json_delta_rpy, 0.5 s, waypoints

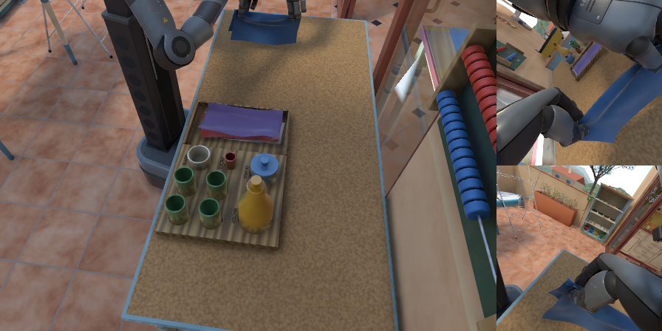R 267 120 142, -21 -6 -98, -26 97 0, 0, tips 23 39 123, 24 55 124, 6 50 120, -13 40 67. L 447 171 148, 20 6 -98, -27 96 0, 0, tips 23 -39 123, 24 -54 123, 6 -49 120, -13 -40 67. Base. Camera 736 -952 836, -22 54 -81, 92 39 0

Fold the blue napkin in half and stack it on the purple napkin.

{"right": {"position": {"x": 27.4, "y": -36.4, "z": 4.4}, "rotation": {"roll": -0.2, "pitch": 0.5, "yaw": 0.0}, "thumb": {"thumb_x": 0.6, "thumb_y": 4.3, "thumb_z": -1.3}, "index": {"index_x": -0.8, "index_y": -4.8, "index_z": -1.7}, "middle": {"middle_x": 0.0, "middle_y": -0.8, "middle_z": -0.3}, "ring": {"ring_x": 0.0, "ring_y": 0.0, "ring_z": 0.1}}, "left": {"position": {"x": 28.2, "y": -36.4, "z": 3.9}, "rotation": {"roll": -0.1, "pitch": -0.2, "yaw": 0.0}, "thumb": {"thumb_x": 0.6, "thumb_y": -4.7, "thumb_z": -1.5}, "index": {"index_x": 0.0, "index_y": 4.7, "index_z": -1.7}, "middle": {"middle_x": 0.0, "middle_y": 0.1, "middle_z": 0.2}, "ring": {"ring_x": 0.0, "ring_y": 0.0, "ring_z": 0.6}}}
